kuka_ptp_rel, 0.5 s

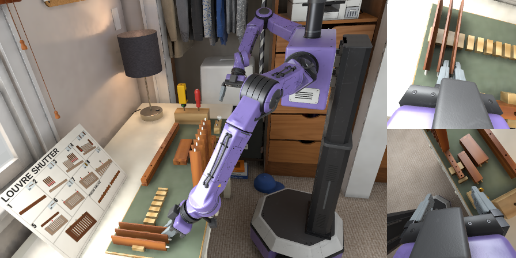R joints 114 28 61 124 -82 -29 20, 371 78 201, 7 64 -77, 99 -12 -1, 94. L joints 137 71 -34 71 72 -32 -110, 378 744 30, 63 15 -76, 23 -97 0, 15. Torso joints 765. Base. Camera 5 1208 746, 40 -77 -50, -91 -41 -9

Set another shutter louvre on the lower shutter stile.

R: PTP_REL {A1 0.01, A2 0.11, A3 -0.03, A4 0.09, A5 -0.05, A6 0.03, A7 -0.03}
L: PTP_REL {A1 4.49, A2 -3.34, A3 -5.72, A4 2.76, A5 2.25, A6 -1.28, A7 0.46}
L: GRIP(0.2)
